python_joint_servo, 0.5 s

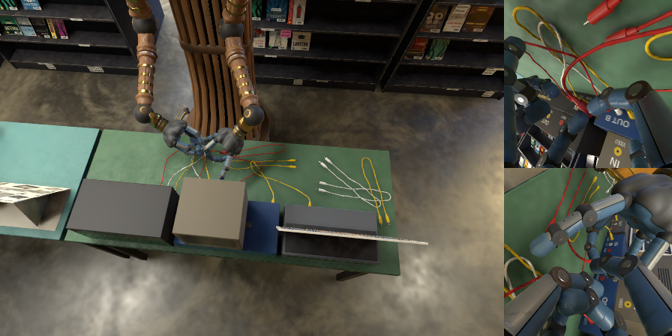R joints -23 -13 14 93 71 -60 -30, 513 30 898, 30 87 -40, 87 -8 49, 0, tips 0 15 156, 17 0 179, 0 -24 111, -17 0 178. L joints 63 -21 -43 102 34 -78 -98, 553 77 883, 42 -62 -66, -17 66 -73, 5, tips 0 12 161, 116 0 177, 0 -12 161, -116 0 177. Torso joints 589. Base. Camera 1104 346 2061, -41 -7 -91, -11 99 -3
right.servo_j([-0.402, -0.220, 0.245, 1.620, 1.244, -1.056, -0.522])
right.gripper.move(0.000)
right.move_thumb(0.000, 0.015, 0.156)
right.move_index(0.017, 0.000, 0.179)
right.move_middle(0.000, -0.024, 0.111)
right.move_ring(-0.017, 0.000, 0.178)
left.servo_j([1.106, -0.361, -0.750, 1.776, 0.601, -1.360, -1.705])
left.gripper.move(0.005)
left.move_thumb(0.000, 0.012, 0.161)
left.move_index(0.116, 0.000, 0.177)
left.move_middle(0.000, -0.012, 0.161)
left.move_ring(-0.116, 0.000, 0.177)
torso.move(0.589)
base.move(0.000, 0.000, 0.000)

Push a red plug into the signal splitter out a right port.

right.servo_j([-0.403, -0.218, 0.242, 1.615, 1.243, -1.051, -0.523])
right.move_thumb(0.000, 0.019, 0.152)
right.move_index(0.017, 0.000, 0.178)
right.move_middle(0.000, -0.026, 0.113)
left.servo_j([1.109, -0.377, -0.743, 1.783, 0.597, -1.346, -1.691])
left.gripper.move(0.000)
left.move_thumb(0.000, 0.007, 0.157)
left.move_middle(0.000, -0.003, 0.155)
